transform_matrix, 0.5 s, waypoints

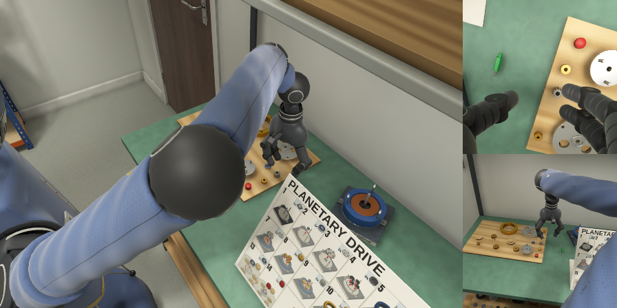R 756 -217 107, 1 -1 -100, -26 96 -1, 55, tips 0 -39 177, 15 38 178, -15 38 178. Base. Camera 293 -747 844, 34 62 -71, 87 -49 -2
matrix: -0.965 -0.264 0.009 0.756 -0.264 0.965 -0.006 -0.217 -0.007 -0.008 -1.000 0.107; gripper: 0.055; thumb: 0.000 -0.039 0.177; index: 0.015 0.038 0.178; middle: -0.015 0.038 0.178
base: 0.000 0.000 0.000

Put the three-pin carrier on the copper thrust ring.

matrix: -0.775 -0.632 0.001 0.684 -0.632 0.775 0.002 -0.107 -0.002 0.001 -1.000 0.087; thumb: 0.000 -0.040 0.177; index: 0.015 0.038 0.179; middle: -0.015 0.038 0.179
